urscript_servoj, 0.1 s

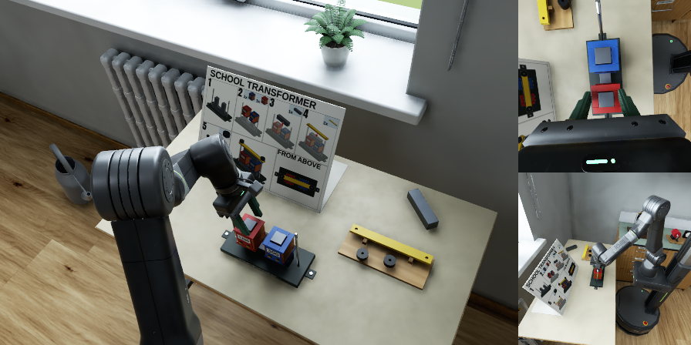R joints -38 35 93 -17 63 131, 479 172 127, 3 -31 -95, -100 -10 0, 50. Torso joints 405. Base. Camera 11 -308 1110, 47 43 -77, 58 -81 -10
servoj([-0.6566, 0.6146, 1.6186, -0.2968, 1.0949, 2.2914])
rq_move(140)
set_torso([0.405])
set_base([0.000, 0.000, 0.0000])

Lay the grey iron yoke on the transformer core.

servoj([-0.6134, 0.5888, 1.5992, -0.3275, 1.1066, 2.1705])
set_base([0.000, 0.000, -0.0001])
